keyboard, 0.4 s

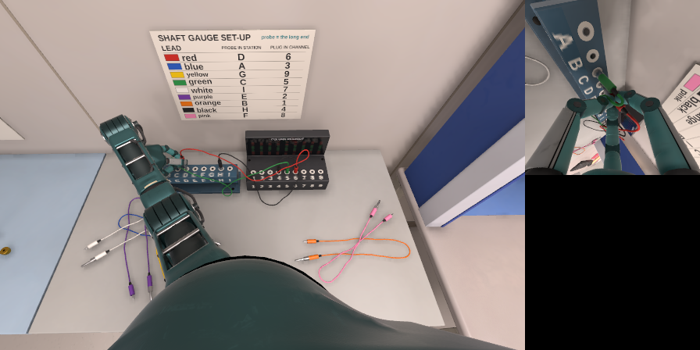R -271 638 485, 43 75 51, 50 -67 56, 5, tips 0 -5 149, 12 7 154, -12 7 153. Base. Camera 1635, 0 83 56, 100 0 0

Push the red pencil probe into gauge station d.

> r4 k2 j2 z15 thumb 0 -15 3 index 15 9 4 middle -15 9 4
